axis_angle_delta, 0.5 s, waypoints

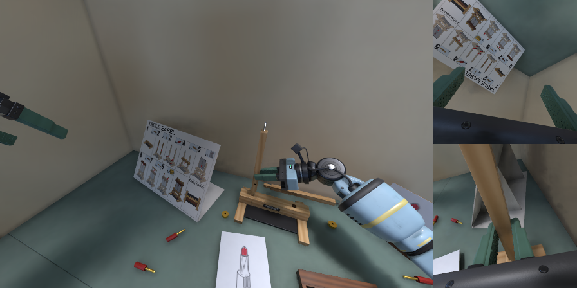R 634 -152 169, 32 88 -34, 94 -35 0, 19. L 486 362 406, 57 -14 -81, 4 99 -15, 110. Base. Camera 220 0 546, 86 0 -52, 0 -100 0

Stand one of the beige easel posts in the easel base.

right position: 0.0 0.0 -1.3; rotation: -0.97 -0.18 -0.16 0.1; gripper: 0.0
left position: 0.0 0.0 0.0; rotation: -0.01 1.00 -0.01 0.5
base: 0.0 0.0 0.0
